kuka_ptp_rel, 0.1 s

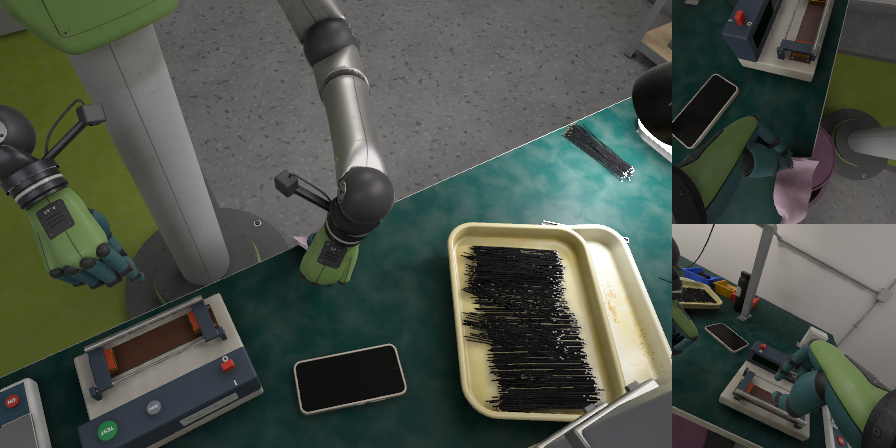R joints 33 66 -73 144 -5 -75 101, 398 -197 176, 30 18 -94, 94 -22 26, 9, tips 13 26 124, 21 55 126, 6 45 63, -10 43 56, -22 42 51. L joints 37 9 -40 74 -133 98 166, 472 49 43, -52 27 -81, -39 77 50, 0, tips 14 -40 126, 18 -53 126, 6 -45 63, -10 -43 56, -22 -42 51. Camera 796 -202 783, -39 37 -85, 66 75 2

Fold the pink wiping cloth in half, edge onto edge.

R: PTP_REL {A1 0.01, A2 0.03, A3 0.01, A4 -0.04, A5 0.03, A6 0.07, A7 0.01}
R: GRIP(9.3)
L: PTP_REL {A1 1.48, A2 -1.98, A3 -1.35, A4 -3.79, A5 -0.28, A6 -0.47, A7 -2.09}
L: GRIP(0.2)
